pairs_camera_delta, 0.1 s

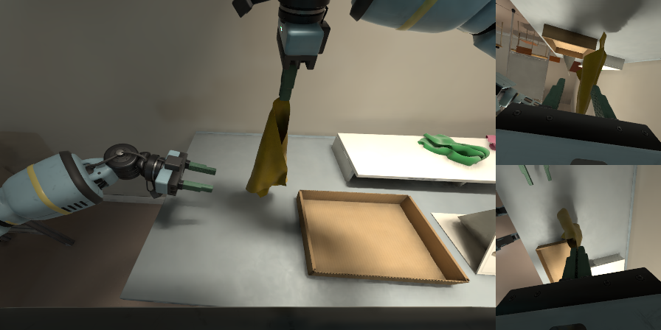R 75 -146 354, 0 57 82, 1 -82 57, 2. L -103 39 477, 95 22 22, 1 -72 70, 50. Base. Head 0 46. Camera 574, 0 -70 -72

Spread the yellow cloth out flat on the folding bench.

R: position x=+0 y=+0 z=+0 | L: position x=+0 y=+0 z=+0 | base forward=+0 left=+0 turn_left=+0.0
